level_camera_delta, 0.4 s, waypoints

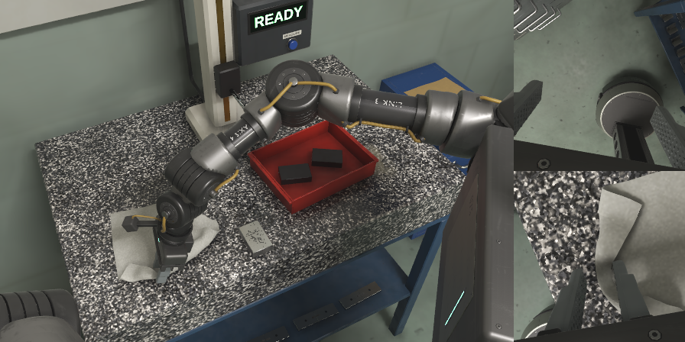R -218 902 578, -33 94 -9, -28 0 96, 28. L -250 674 171, 0 100 0, 32 0 95, 110. Camera 940, -1 72 69, 100 1 0

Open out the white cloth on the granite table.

R515454550500489499510 L500500500
